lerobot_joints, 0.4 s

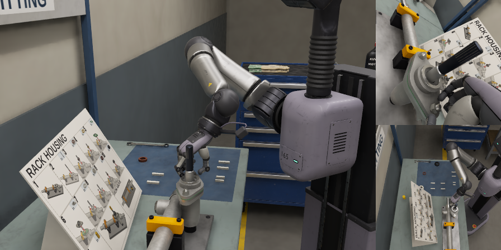R joints 139 45 58 141 -103 -69 96, 386 -54 136, 0 0 -100, 100 0 0, 15, tips 14 20 90, 14 59 92, 5 36 62, -8 34 55. Torso joints 735. Base. Camera 782 759 572, -41 -86 -31, -90 43 -1
{"j1.pos": 139.4, "j2.pos": 44.6, "j3.pos": 58.4, "j4.pos": 140.9, "j5.pos": -102.6, "j6.pos": -68.8, "j7.pos": 96.0, "grip.pos": 19, "thumb_x.pos": 14.4, "thumb_y.pos": 19.8, "thumb_z.pos": 90.4, "index_x.pos": 14.2, "index_y.pos": 59.1, "index_z.pos": 91.5, "middle_x.pos": 5.5, "middle_y.pos": 36.5, "middle_z.pos": 62.1, "ring_x.pos": -8.1, "ring_y.pos": 33.8, "ring_z.pos": 55.4, "t1.pos": 734.8, "forward.pos": 0.0, "left.pos": 0.0, "turn_left.pos": 0.0}

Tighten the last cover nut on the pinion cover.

{"j1.pos": 139.4, "j2.pos": 45.0, "j3.pos": 58.3, "j4.pos": 141.0, "j5.pos": -102.7, "j6.pos": -68.6, "j7.pos": 95.7, "grip.pos": 17, "thumb_x.pos": 14.3, "thumb_y.pos": 21.8, "thumb_z.pos": 90.4, "index_x.pos": 14.3, "index_y.pos": 57.0, "index_z.pos": 91.6, "middle_x.pos": 4.7, "middle_y.pos": 36.2, "middle_z.pos": 61.8, "ring_x.pos": -8.1, "ring_y.pos": 33.6, "ring_z.pos": 54.8, "t1.pos": 734.8, "forward.pos": -0.1, "left.pos": 0.1, "turn_left.pos": 0.0}
